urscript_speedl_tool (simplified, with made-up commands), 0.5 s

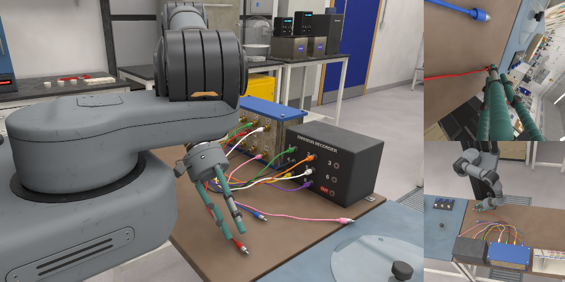R 52 430 552, 40 64 -65, 91 -38 18, 28. Base. Camera 473, 0 37 93, 100 0 0

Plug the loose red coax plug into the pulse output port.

speedl(in_tool([0.019, -0.009, 0.036, 0.00, 0.01, 0.01]), a=5)
rq_move(254)
set_base([0.000, 0.000, 0.000])
